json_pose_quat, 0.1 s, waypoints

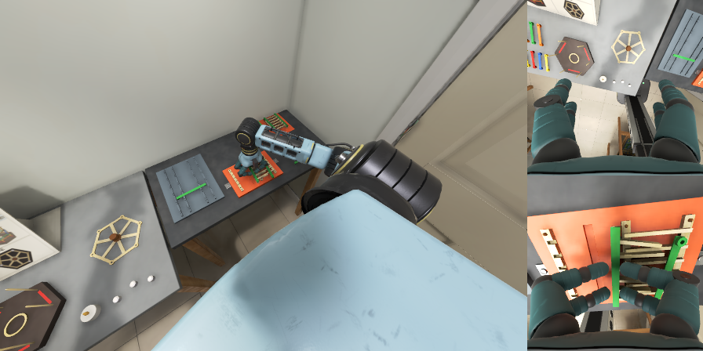R 427 -324 823, 0 0 -100, -32 -95 0, 11, tips 19 -14 109, 19 13 108, -19 13 109, -19 -14 109. L 533 249 1180, 0 0 -100, 0 -100 0, 112, tips 19 66 131, 19 -66 131, -19 -66 131, -19 66 131. Base. Head -47 57. Camera 102 -52 1432, 38 -40 -84, -73 -69 0
{"right": {"position": [0.427, -0.324, 0.823], "rotation": [0.002, -0.987, 0.163, -0.001], "gripper": 0.011, "thumb": [0.019, -0.014, 0.109], "index": [0.019, 0.013, 0.108], "middle": [-0.019, 0.013, 0.109], "ring": [-0.019, -0.014, 0.109]}, "left": {"position": [0.533, 0.249, 1.180], "rotation": [0.000, 1.000, 0.000, -0.001], "gripper": 0.112, "thumb": [0.019, 0.066, 0.131], "index": [0.019, -0.066, 0.131], "middle": [-0.019, -0.066, 0.131], "ring": [-0.019, 0.066, 0.131]}, "base": [0.000, 0.000, 0.000], "head": [-0.814, 0.987]}

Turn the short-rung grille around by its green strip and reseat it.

{"right": {"position": [0.426, -0.323, 0.819], "rotation": [0.005, -0.987, 0.159, -0.001], "gripper": 0.010, "thumb": [0.019, -0.013, 0.108], "index": [0.019, 0.013, 0.109], "middle": [-0.019, 0.013, 0.110], "ring": [-0.019, -0.014, 0.110]}, "left": {"position": [0.533, 0.250, 1.180], "rotation": [0.000, 1.000, 0.000, 0.000]}, "head": [-0.797, 0.987]}
